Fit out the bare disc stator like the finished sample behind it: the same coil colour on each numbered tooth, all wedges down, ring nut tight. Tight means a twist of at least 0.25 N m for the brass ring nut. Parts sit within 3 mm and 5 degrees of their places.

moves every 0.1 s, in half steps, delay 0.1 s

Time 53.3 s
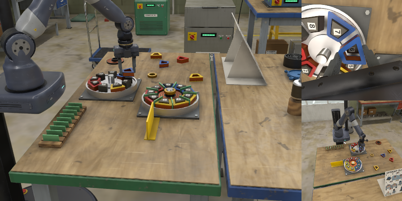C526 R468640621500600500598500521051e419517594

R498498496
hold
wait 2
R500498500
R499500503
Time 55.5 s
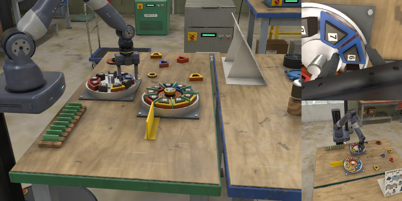C526 R468648621500600500598500520065e424522596

R497452497
R499446498
R499452498
R499466498
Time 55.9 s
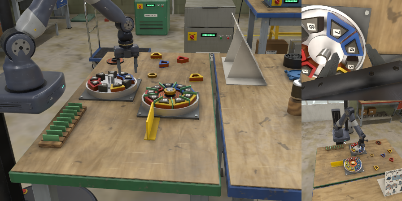C526 R468638621500600500598500520065e419517593

R497482499
hold
hold
hold
B499503500
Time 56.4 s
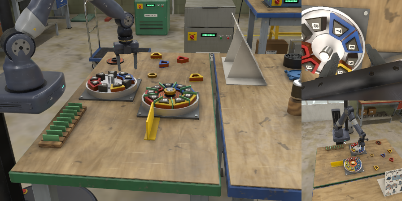C526 R468636621500600500598500520065e418516593

B498512500
B496525500
B493537500
B491547500
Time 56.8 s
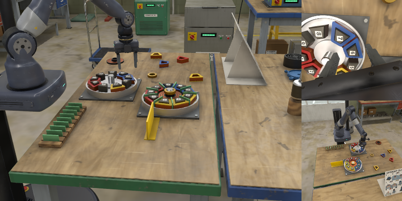C526 R468636631500600500598500520065e417516603

B490555500
B489559500
B489560500
B489560500
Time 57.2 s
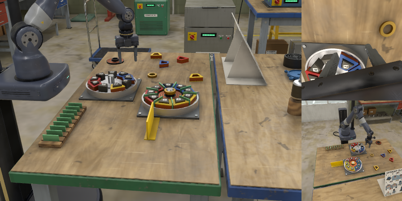C526 R467636656500600500598500520065e416516628

B489556500
B491549500
B493538500
B495527500
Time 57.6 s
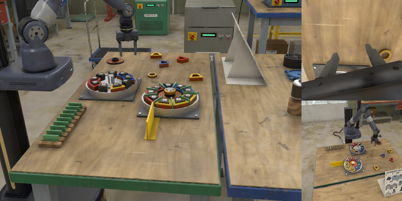C526 R466636678500600500598500520065e415515650

B497514500
B500507500
B503512500
B506525500
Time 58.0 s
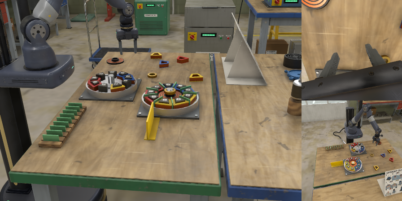C526 R466636683500600500598500520065e416515655

B509539500
B511548501
B512555501
B513559500
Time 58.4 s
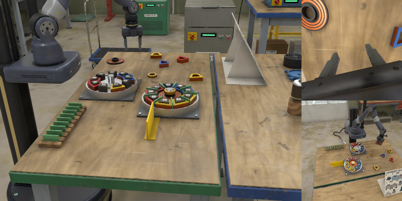C526 R473636703500600500598500520065e423516675

B513561500
B512558501
B511552501
B510543501
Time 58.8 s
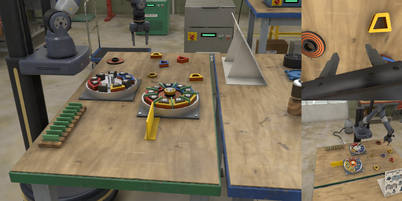C526 R482636728500600500598500520065e432516699

B508534500
B504522500
hold
hold
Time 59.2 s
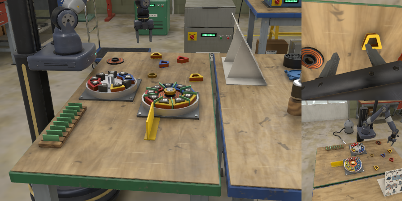C526 R486636738500600500598500520065e435515709

hold
hold
hold
hold
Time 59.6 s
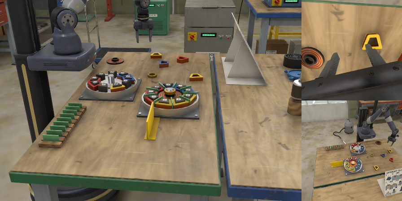C526 R486636737500600500598500520065e435516709

R499498498
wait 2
R514500475500504500500
R531504449500510500500
R548510422500516500500
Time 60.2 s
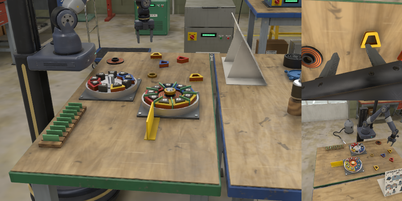C526 R489637732500600500599500517065e437516706

R561518406499520498500
R569524394499522498500
R566530397500520500500
R562534403500520500500
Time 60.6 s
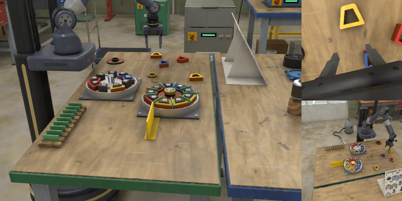C526 R503642711500600500600500502065e447521697

R554532415499518498500
R539526437499512498500
R526518457499508498500
R510508481
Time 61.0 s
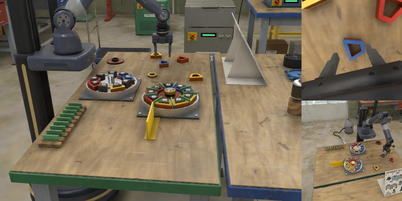C526 R513648697500600500600500492065e455528690

hold
R498498501500500500500
hold
hold
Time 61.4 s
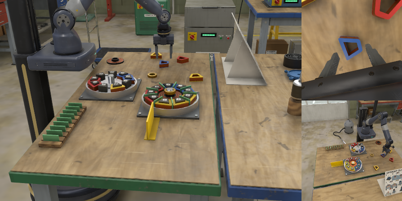C526 R513648696500600500600500491065e455528689

R497498499
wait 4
R498512501
R498526501
R498536501
R497536499
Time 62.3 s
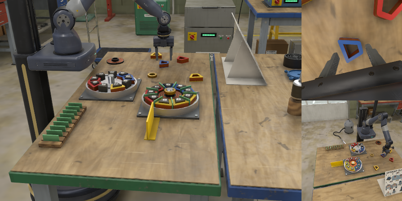C526 R513653696500600500600500491065e458531690

R497526499
R497512499
R497504499
hold
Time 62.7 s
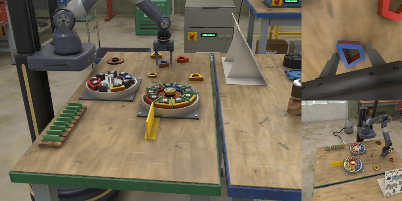C526 R513658696500600500600500491065e459534690

hold
R499498498500502500478
hold
hold
hold
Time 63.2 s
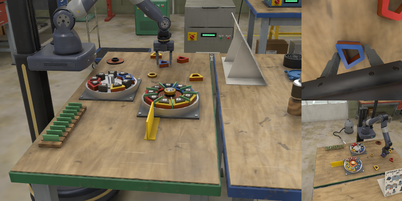C526 R513658696500600500600500490052e459534690

hold
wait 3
R497492499
R494482496500502500500
R474468478500514500500
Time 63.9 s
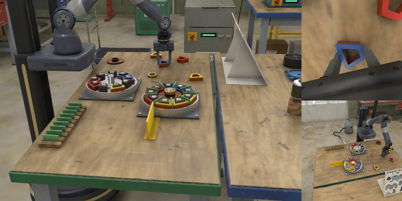C526 R513657696500600500599500490051e459533690

R450460458500528500500
R429458438500542500500
R415464424500550500500
R409470420500554500500
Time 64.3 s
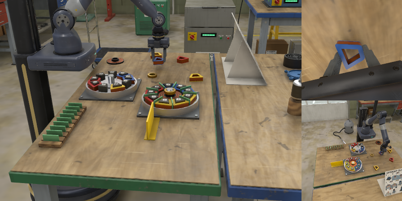C526 R501649686500600500594500466051e449521683

R409474420500556500500
R406474417500558500500
R407474419500556500500
R407474419501556502500
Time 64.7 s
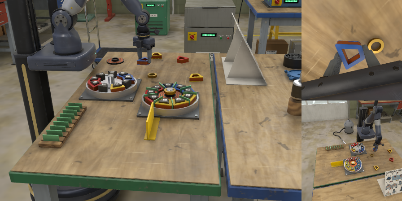C526 R482644668501600500572500430051e437511673

R409476418499556503500
R409482418498556501500
R409490420500556500500
R413496425501552502500
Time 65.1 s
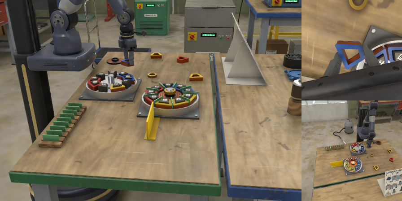C526 R462639651501600500536500407051e424505664

R425498433499546503500
R445502451498534501500
R465502467498522501500
R484502483
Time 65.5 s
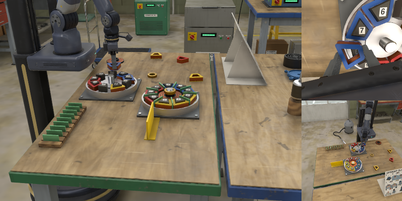C526 R448640639500600500508500400051e419504659

hold
R498500501500500500500
R500498500
hold
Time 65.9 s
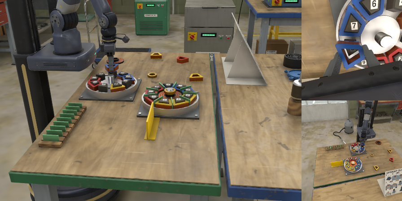C526 R446640637500600500504500400051e418504657

R500500500
R502506499500502500500
R502512499
R500518500
R498528501
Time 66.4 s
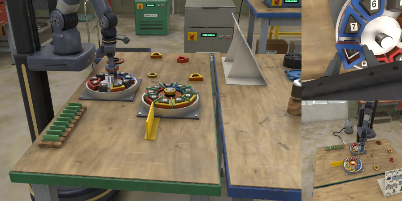C526 R447642637500600500503500400051e421506656

R498534501
R500532500
R500524500
R498512501
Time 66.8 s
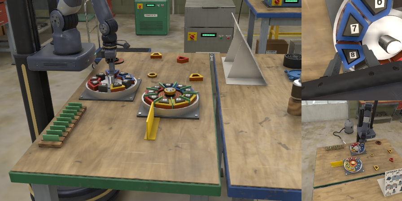C526 R447649637500600500503500400051e427510652

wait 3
R500500500
hold
hold
R500500500500500500515
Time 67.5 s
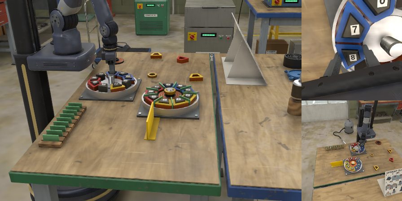C526 R447650637500600500503500400051e428510651

R500498500500500500513
R500492500
R500484500
R498470501
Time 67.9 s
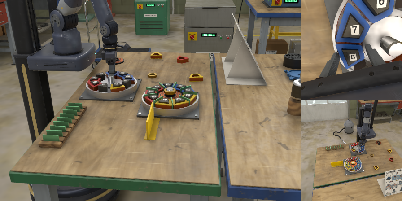C526 R447649637500600500503500400064e426509652

R503456503
R526458522500506500500
R552472544500512500500
R576486560500516500500
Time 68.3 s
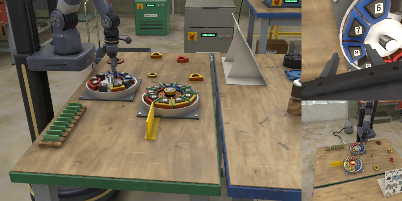C526 R453641642500600500499500400064e422505660

R590496572502520499500
R594502578502522499500
R597502579502522499500
R599504579501522497500
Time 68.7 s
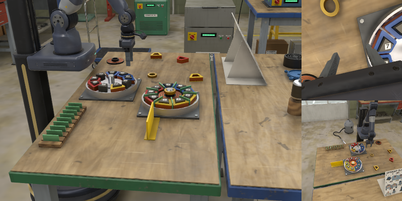C526 R473640659499600500483499401064e432509669

R596506576501522497500
R596506576502520499500
R599508579502520499500
R596510577502522499500
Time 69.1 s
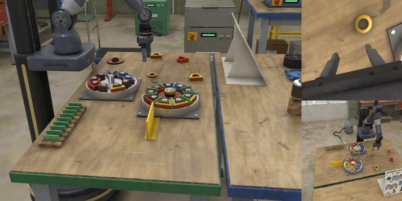C526 R495642675500600500467499405064e443516678

R596510576502522499500
R596512576501522497500
R596514577501522497500
R594514576502520499500
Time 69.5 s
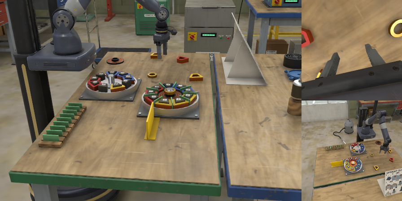C526 R516644693500600500452500412064e455527687

R593514574502520499500
R585514567501520497500
R574514559501516497500
R555510545499512498500
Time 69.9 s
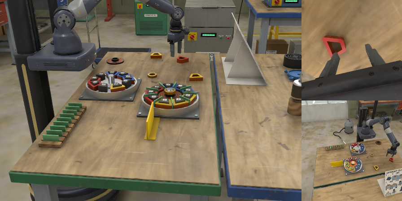C526 R535648708500600500440500420064e464543696

R537506528500508500500
R518502512502504499500
hold
R497498499
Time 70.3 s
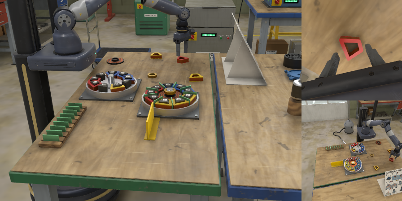C526 R540649712500600500437500422064e467549698

hold
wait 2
R498498496
R498496496
hold
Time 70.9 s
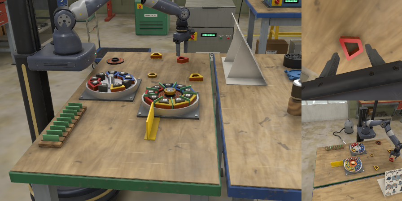C526 R540649712500600500437500422064e467549698

hold
hold
R497512497
R494526496500498500500
R495534498
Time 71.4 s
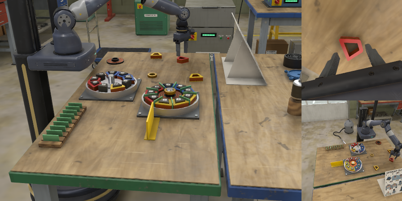C526 R540651712500600500437500422064e467550698

R497534499
R497526499
R497512499
R497504499
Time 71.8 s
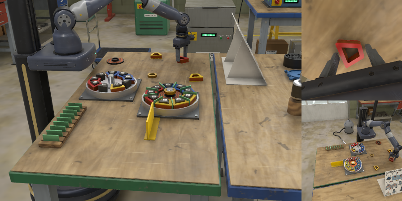C526 R539657711500600500438500422064e469553698

hold
hold
R499496498499500498479
hold
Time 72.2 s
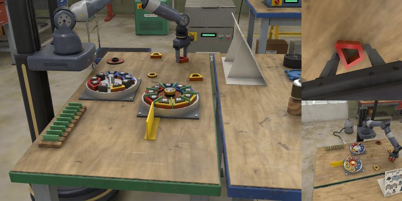C526 R539658711500600500438500422064e469554698

R497498499
hold
hold
hold
